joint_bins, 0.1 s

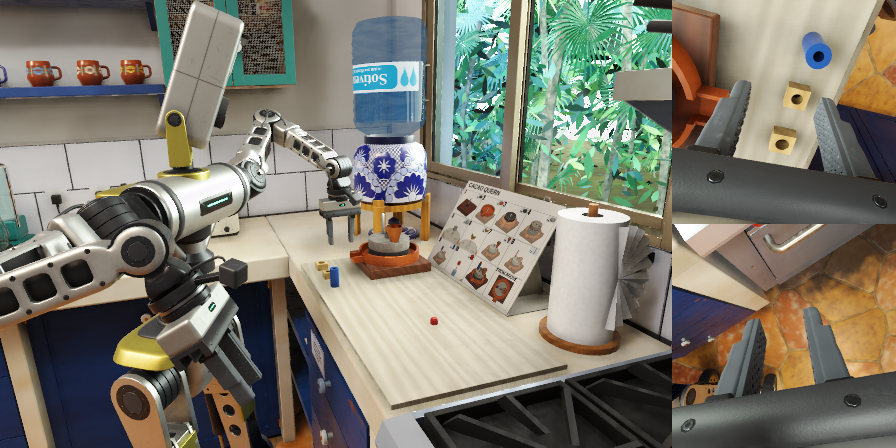R joints 132 104 -118 135 -97 77 19, 358 -353 196, 49 12 -87, 25 -97 0, 31. L joints 29 120 -42 134 -77 66 -31, 248 400 146, 0 1 -100, -82 -58 -1, 50. Torso joints 487. Base. Camera 622 -776 531, -30 92 -27, 95 30 -4

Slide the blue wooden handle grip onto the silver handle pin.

128 128 128 128 128 128 128 71 124 124 128 135 119 125 140 116 128 128 128 128
